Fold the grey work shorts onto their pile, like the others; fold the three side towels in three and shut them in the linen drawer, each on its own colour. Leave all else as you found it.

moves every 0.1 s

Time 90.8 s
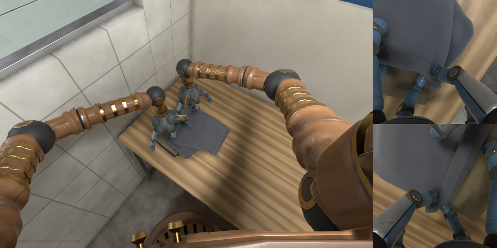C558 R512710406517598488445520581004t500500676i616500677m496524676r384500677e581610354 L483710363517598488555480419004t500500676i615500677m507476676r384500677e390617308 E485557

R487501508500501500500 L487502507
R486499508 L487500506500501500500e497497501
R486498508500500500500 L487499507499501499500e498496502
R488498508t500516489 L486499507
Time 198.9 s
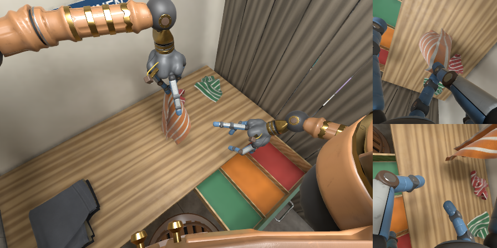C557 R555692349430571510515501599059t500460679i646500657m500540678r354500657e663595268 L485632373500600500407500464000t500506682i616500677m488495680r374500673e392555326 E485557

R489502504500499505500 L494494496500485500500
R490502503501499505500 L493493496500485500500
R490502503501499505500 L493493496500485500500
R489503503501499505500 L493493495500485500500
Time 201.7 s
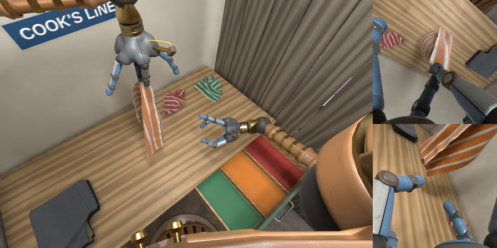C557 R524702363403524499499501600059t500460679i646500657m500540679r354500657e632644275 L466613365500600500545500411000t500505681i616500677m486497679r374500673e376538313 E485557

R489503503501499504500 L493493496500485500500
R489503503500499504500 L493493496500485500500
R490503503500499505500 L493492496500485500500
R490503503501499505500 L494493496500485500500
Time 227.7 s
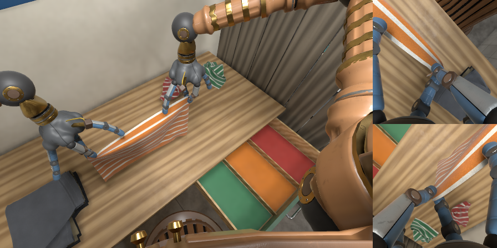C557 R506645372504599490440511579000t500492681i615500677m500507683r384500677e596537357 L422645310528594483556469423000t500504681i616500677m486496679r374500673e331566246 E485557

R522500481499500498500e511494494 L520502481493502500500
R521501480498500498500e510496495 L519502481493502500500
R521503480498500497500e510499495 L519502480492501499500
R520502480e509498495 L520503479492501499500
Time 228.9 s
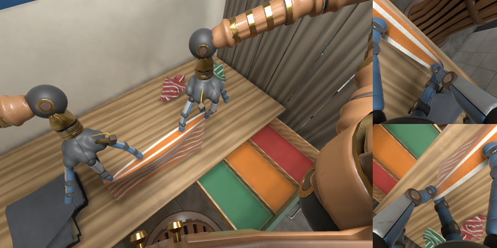C557 R521647355510599486440517578000t500492681i615500677m500507683r384500677e607532351 L438648293528588463553453429000t500504681i616500677m486496679r374500673e334570259 E485557

L500500499
hold
hold
hold
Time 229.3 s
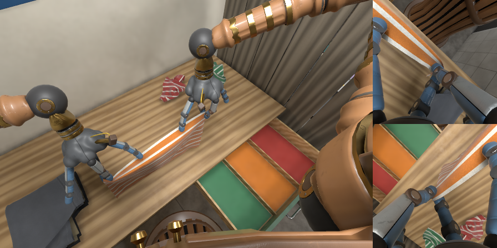C557 R521647355510599486440517578000t500492681i615500677m500507683r384500677e607532351 L438648293528588463553453429000t500504681i616500677m486496679r374500673e334570259 E485557

hold
R500505502 L499504500
R499511504500500499500 L497509501
R498518507 L496515504
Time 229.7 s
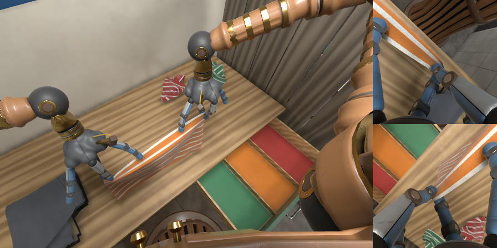C557 R520651356510598486441518578000t500492681i615500677m500507683r384500677e606534353 L437651294528588463553453429000t500503681i616500677m486496679r374500673e334572259 E485557

R496523509 L495521506499501500500
R494525510500500499500e485518512 L493523507e503510504
R493523511e482516512 L491522509501500501500
R491520513500500499500 L490520511
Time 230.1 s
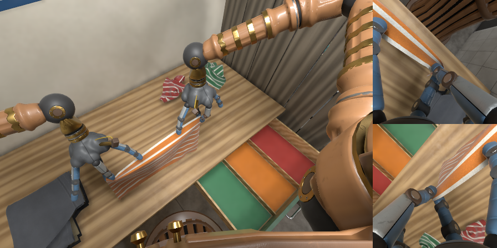C557 R517662360511598484441519578000t500492681i615500677m500507683r384500677e601543357 L434662297528588462553453429000t500503681i616500677m486496679r374500673e335577259 E485557

R490518514 L490519512
R490517516500500499500 L488517514
R490517517 L488517515
R490517517500500499500 L488516515501500501500
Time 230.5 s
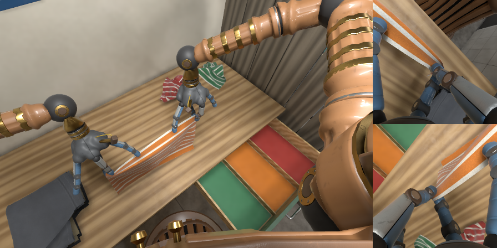C557 R512670367512598483441521578000t500492681i615500677m500508683r384500677e595550361 L430670304528588462553453429000t500503681i616500677m486496679r374500673e336581260 E485557

R490517517e480515508 L488516515
R490517516 L487517515
R491518516501500499500 L487518515501500501500
R491519516 L487519514
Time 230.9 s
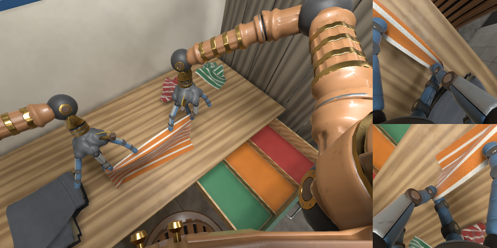C557 R507678374514597482441522578000t500492681i615500677m500508683r384500677e587557363 L424677311528589463553454429000t500503681i616500677m486496679r374500673e338585262 E485557

R490519516500500500500 L487520515501501501500e504507509
R489518515 L487520515e505506510
R490518515501500499500 L487519514
R491518515501500499500 L488518513501500502500
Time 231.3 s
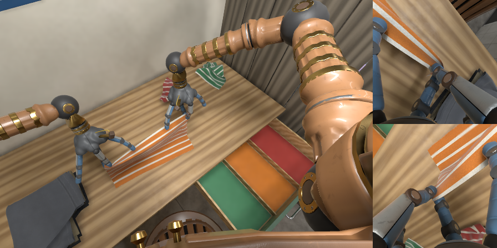C557 R502686380514597481441523577000t500492681i615500677m500508683r384500677e580565365 L419686318528589463553454429000t500503681i616500677m486496679r374500673e340588265 E485557

R491519515e480517503 L489518513
R490519516e477517503 L489517513501500501500
R489519517500500499500e476520502 L488517513
R489518517e476520501 L488517513
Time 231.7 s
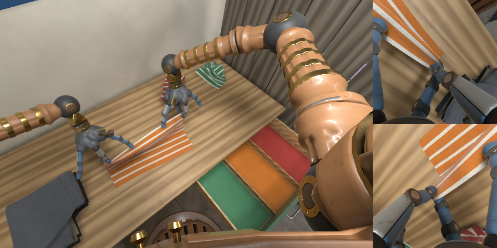C557 R496694388515597480442525577000t500492681i615500677m500508683r384500677e571572366 L414693324527589464553455429000t500503681i616500677m486496679r374500673e342591268 E485557

R490518516e477519500 L489517514
R490516516e476518500 L488518514
R490516515e475519500 L488519514
R489516516501499500500e474520498 L488518515501500501500
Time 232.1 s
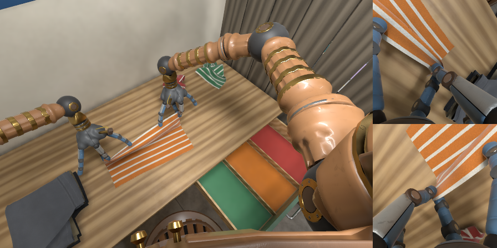C558 R491701394515597480441525577000t500492681i615500677m500508683r384500677e562579366 L409701331527589464553455429000t500503681i616500677m486496679r374500673e345596271 E485557

R489517517e473520497 L488517516502500502500
R489517516501500500500 L487517515
R489517515 L488516514
R489516517 L488516515
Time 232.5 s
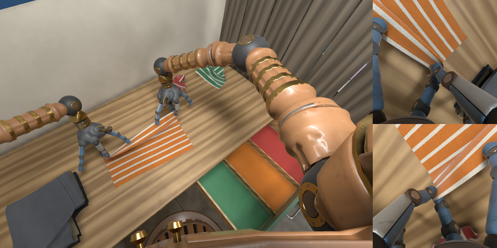C558 R485709402515597479441526577000t500492681i615500677m500508683r384500677e552587365 L404709338527590465554456428000t500504681i616500677m486496679r374500673e348600275 E485557

R490516517 L487518516e513508515
R490515517 L487517517
R489514518 L487515517502501501500
R489514517502500500500 L487514517
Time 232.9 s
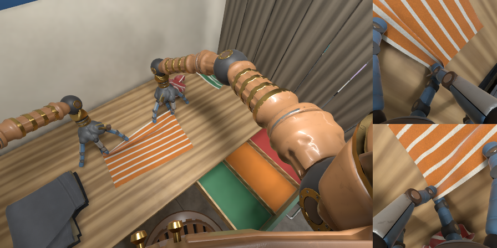C558 R480716409515597479441526577000t500492681i615500677m500508683r384500677e538597360 L398717346526590465553457427000t500504681i616500677m486496679r374500673e353604280 E485557

R490513516 L486513517
R493510513503500501500 L489510513
R496507508 L492506509
R500502504 L496502505
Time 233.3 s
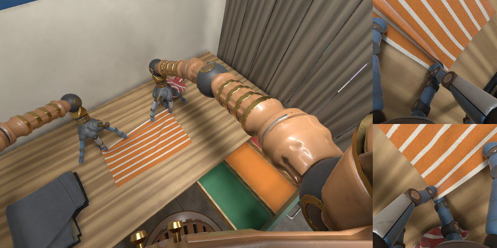C558 R476721415514597481441524577000t500492681i615500677m500508683r384500677e525604354 L394721352526590466553457427000t500504681i616500677m486496679r374500673e358607285 E485557

hold
R503498498 L500500498500500501500
L499500498
hold
hold
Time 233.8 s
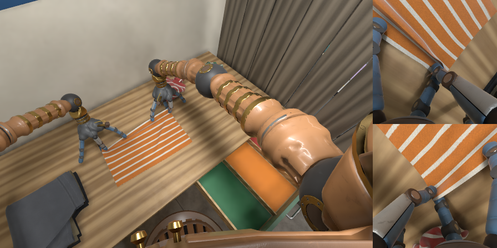C558 R476721415514597481441523577000t500492681i615500677m500508683r384500677e524604354 L394721352526590466554457428000t500504681i616500677m486496679r374500673e359607285 E485557

hold
R503498498
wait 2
Rt500512493i501500500m500481490r500500499 Lt500490495m512512494r496500497
Rt500504496i510500496m500491495r491500495 Lt500498498i509500496m512503497r491500494
Rt500487500i517500491m500508498r478500487 Lt500510498i517500491m512483502r490500493
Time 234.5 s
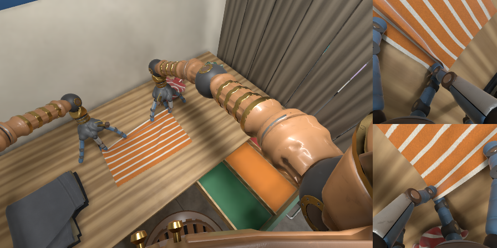C558 R476721415514597482441523577000t500491681i618500676m500507683r383500676e524604354 L394721352526590466554457427000t500504681i618500676m485496679r373500672e359607285 E485557

Rt500488497i522500486m500513495r478500487 Lt500523498i522500487m512479499r484500488
Rt500482499i520500486m499524499r484500489 Lt500525499i516500489m513477500r490500492
Rt500489499i514500489m500519499r488500491 L501499499t500516499i514500489m506485499
Ri508500494m500510500 Lt500505500m503493501r494500494
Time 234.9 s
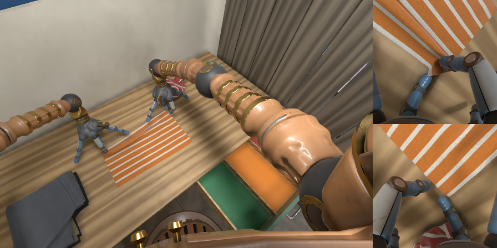C558 R476721416514597482441523577033t500473679i643500660m500526679r358500661e524604354 L394721352526590466554457427035t500528679i640500662m499473678r359500662e358607285 E485557

Rt500499500
Lt500499500m500501500
Lm500501500
hold
Rr499500499
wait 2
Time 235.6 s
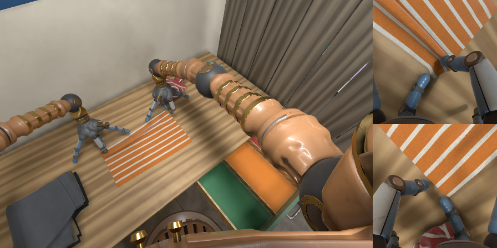C558 R476721415514597482441523577036t500472679i646500657m500528678r355500659e524604354 L394721352526590466554457427036t500528679i645500658m500472679r354500657e358607285 E485557

hold
R503497496r498500498 L502499500
R504497496 L503498501
L503498500
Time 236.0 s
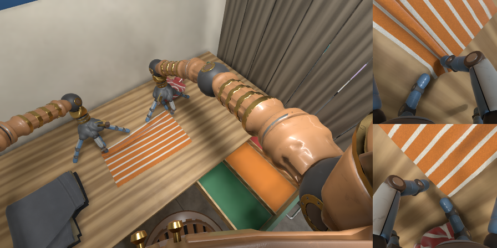C558 R477721415514597482441523578036t500472679i646500657m500528678r356500659e525604354 L394721352526590466554457427036t500528679i645500658m500472679r354500657e359607286 E485557

hold
hold
R499493500 L495496504
R497489503 L491492508e505495511
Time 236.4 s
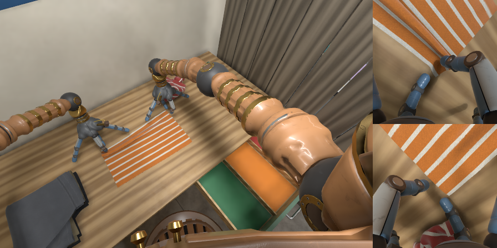C558 R476719416514597482441523577036t500472679i646500657m500528678r356500659e525603354 L392720354526590466554457427036t500528679i645500658m500472679r354500657e359607286 E485557

R498485502501500501500 L492486509502500502500e500490507
R500481499503500503500e519482513 L495482507504500503500e495488501
R502479498504500503500 L498481506505499504500
R502478496505500504500 L500478505506500505500
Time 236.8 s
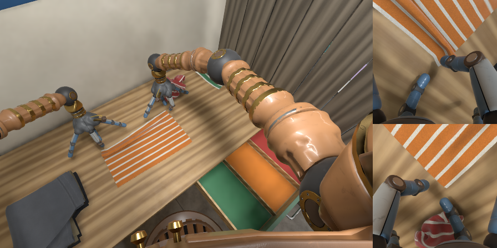C558 R475712416511598487440517578036t500472679i646500657m500528678r356500659e533595359 L390713357521593471556464425036t500528679i645500658m500472679r354500657e356601286 E485557

R502476494506501505500 L500475503508501506500
R505474492506503505500 L501472501509502506500
R511475485504506504500e536475509 L503473499508506504500e490479495
R518476480502509503500e536474507 L504475499506509502500e493481499
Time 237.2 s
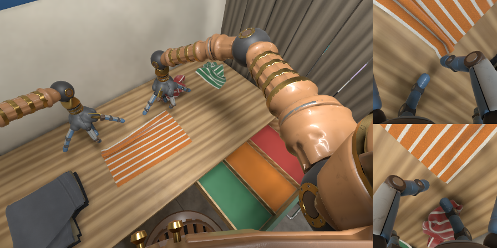C558 R478701412505600495445507583036t500472679i646500657m500528678r356500659e551583365 L390701359512598482553479418036t500528679i645500658m500472679r354500657e349591281 E485557

R522480476501510502500 L505479500504509501500
R523485474501508501500 L507484500504508501500
R523487472501507501500 L507489499503507501500
R524490470500507501500e528485499 L506491497503506501500
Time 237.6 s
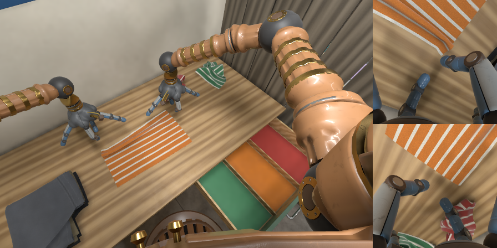C558 R487694400502600498456503590036t500472679i646500657m500528678r356500659e568571366 L392695359509599487543484411036t500528679i646500658m500472679r354500657e346585280 E485557

R524493471500506501500e525486498 L506493496503506501500
R524495473500505501500e524490497 L506494495503506501500
R524496473500505501500 L507495495502505501500
R524498471500505500500 L508497495502504501500
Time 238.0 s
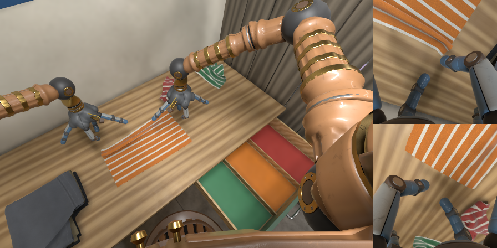C557 R498692388501600499464501593036t500472679i646500657m500528678r356500659e580564365 L394692357506599490535489407036t500528679i646500658m500472679r354500657e345583278 E485557

R524498471500505500500 L508497496503504501500
R523499471500504500500e520493495 L507498495502504500500
R519500476500503500500e515494496 L506498495501504500500
R513500483500502500500e511498497 L504498496501503500500
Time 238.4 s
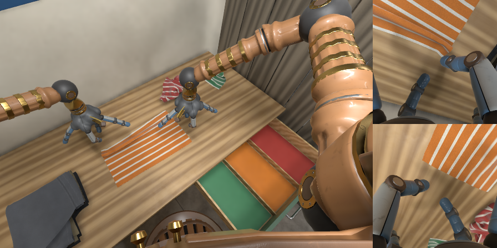C557 R506693377500600500470500595036t500472679i646500657m500528678r356500659e589561363 L397693356505600493529492405036t500528679i646500658m500472679r354500657e344583278 E485557

R507500491500501500500e503501499 L502499498501501500500
hold
hold
hold
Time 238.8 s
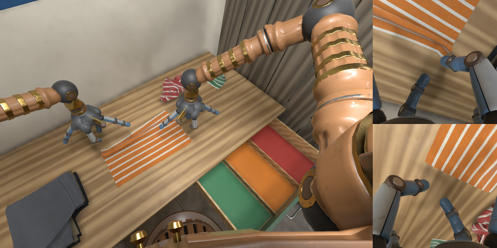C557 R507693376500600500470500595036t500472679i646500657m500528678r356500659e591561362 L397693356505600493529492405036t500528679i646500658m500472679r354500657e344582277 E485557

R501499499 L501499499
hold
R501500500
hold
R500500500
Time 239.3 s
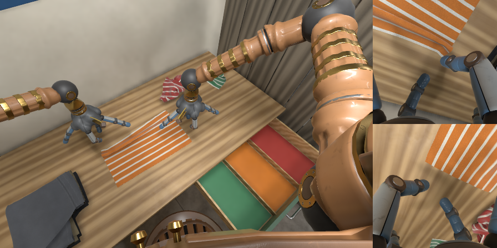C557 R507693376500600500470500595036t500472679i646500657m500528678r356500659e591561362 L397693356505600493529492405036t500528679i646500658m500472679r354500657e344583277 E485557

hold
hold
hold
L500503501502497502500
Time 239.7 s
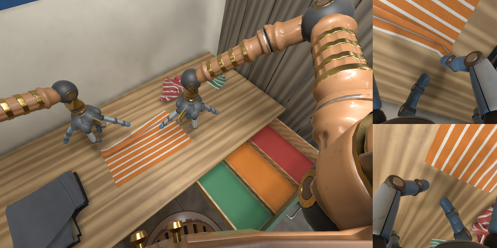C557 R507693376500600500470500595036t500472679i646500657m500528678r356500659e591561362 L397693356505600494530493405036t500528679i646500658m500472679r354500657e344583277 E485557

L499509505504494503500
L499514508506491504500
L498518509507488505500e505511504
L499522508508487505500e505513504
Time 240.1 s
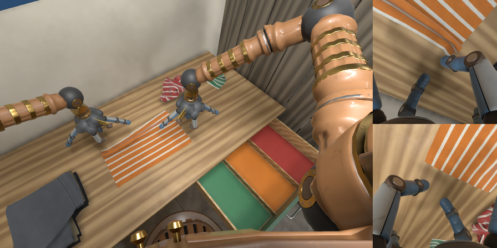C557 R507693376500600500470500595036t500472679i646500657m500528678r356500659e591561362 L396700360498600503545503411036t500528679i646500658m500472679r354500657e345586278 E485557

L499523507509488506500
L500524504509488506500
L502526502508489505500
L502528499505493503500e509521503
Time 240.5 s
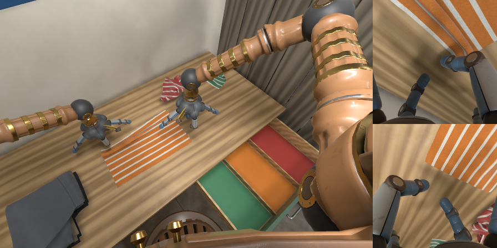C557 R507692376500600500470500595036t500472679i646500657m500528678r356500659e591561362 L395712362490599513559516421036t500528679i646500658m500472679r354500657e347594277 E485557

L503528498e509518504
L502523497e508516503
L502516497e506512502
L501507497
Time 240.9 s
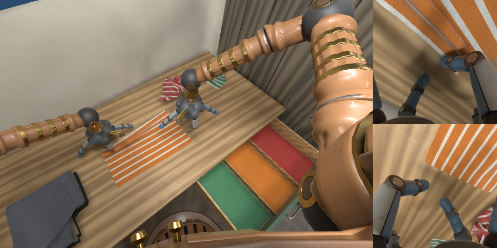C558 R507693376500600500470500595036t500472679i646500657m500528678r356500659e591561362 L396721362489598513559517421036t500528679i646500658m500472679r354500657e350601278 E485557

hold
hold
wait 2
L501500500
hold
